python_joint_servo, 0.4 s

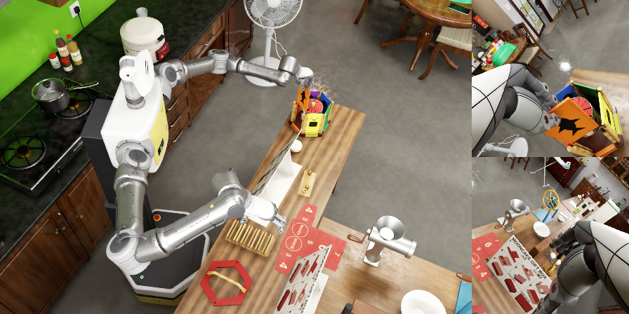R joints 70 96 -41 101 -88 79 -153, 559 -399 643, 0 0 -100, 100 0 0, 104, tips 9 -10 133, 25 112 135, 6 113 135, -11 113 131. L joints 34 58 -29 83 31 -71 58, 720 570 321, 4 6 -100, -82 -57 -6, 0, tips 17 -42 134, 26 -58 135, 8 -58 135, -11 -47 60. Torso joints 932. Base. Camera 546 -1088 1898, -6 60 -80, 99 12 1
right.servo_j([1.226, 1.670, -0.723, 1.762, -1.540, 1.380, -2.670])
right.gripper.move(0.104)
right.move_thumb(0.009, -0.010, 0.133)
right.move_index(0.025, 0.112, 0.135)
right.move_middle(0.006, 0.113, 0.135)
right.move_ring(-0.011, 0.113, 0.131)
left.servo_j([0.598, 1.019, -0.505, 1.456, 0.542, -1.244, 1.015])
left.gripper.move(0.000)
left.move_thumb(0.017, -0.042, 0.134)
left.move_index(0.026, -0.058, 0.135)
left.move_middle(0.008, -0.058, 0.135)
left.move_ring(-0.011, -0.047, 0.060)
torso.move(0.932)
base.move(0.000, 0.000, 0.000)

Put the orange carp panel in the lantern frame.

right.move_middle(0.007, 0.113, 0.135)
left.servo_j([0.585, 1.010, -0.508, 1.451, 0.528, -1.230, 1.022])
left.move_thumb(0.019, -0.058, 0.128)
left.move_index(0.024, -0.051, 0.132)
left.move_middle(0.006, -0.049, 0.131)
